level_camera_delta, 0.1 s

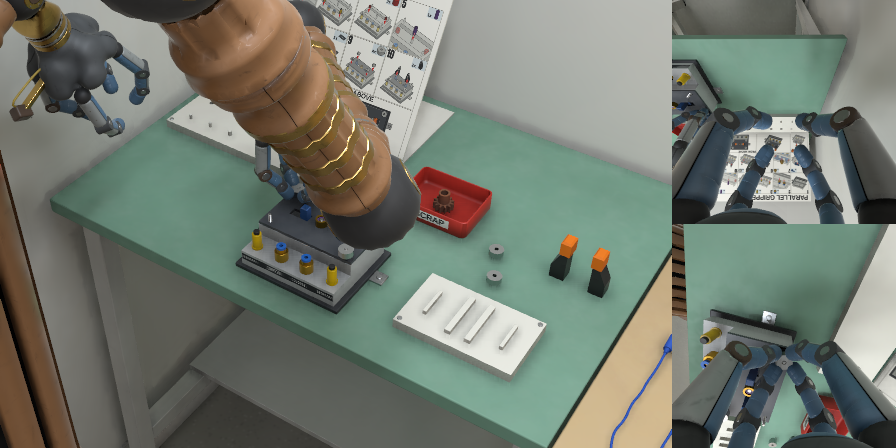R -56 1023 1258, -1 100 0, 89 1 45, 17, tips 0 -18 179, 18 -1 178, 1 18 178, -18 1 179. L -333 881 1280, 26 88 39, -94 33 -12, 50, tips 0 35 179, 35 0 179, 0 -35 179, -34 0 179. Base. Camera 1102, 0 66 75, 100 0 0

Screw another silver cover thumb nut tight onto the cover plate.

R500501500500550499485t500506497i492503496m499494497r506499497 L500500500500500500499t500500499i500500500m500500500r500500500 B500500500
